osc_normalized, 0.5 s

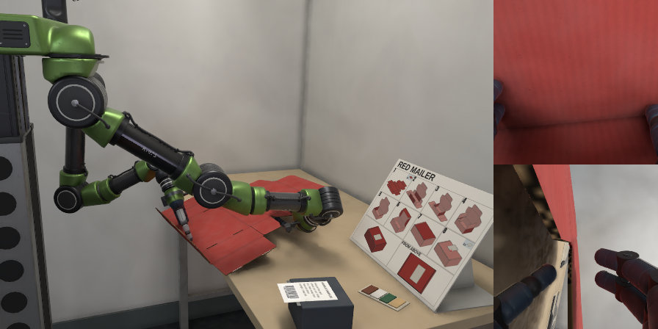R 657 -92 76, -38 92 -11, -28 0 96, 35, tips 0 -27 145, 12 26 147, -12 25 147. L 382 36 5, 31 0 -95, -7 -100 -2, 126, tips 0 75 145, 12 -74 147, -12 -74 147. Base. Camera 104 -1275 553, 34 91 -24, 94 -35 2

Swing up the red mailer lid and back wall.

[0.000, 0.000, 0.000, 0.000, 0.000, 0.000, 0.71, 0.000, 0.042, 0.000, 0.000, -0.046, 0.000, 0.000, -0.056, 0.000, 0.000, 0.000, 0.000, 0.000, 0.000, 0.000, -1.00, 0.000, 0.000, 0.000, 0.000, 0.000, 0.000, 0.000, 0.000, 0.000, 0.000, 0.000, 0.000]
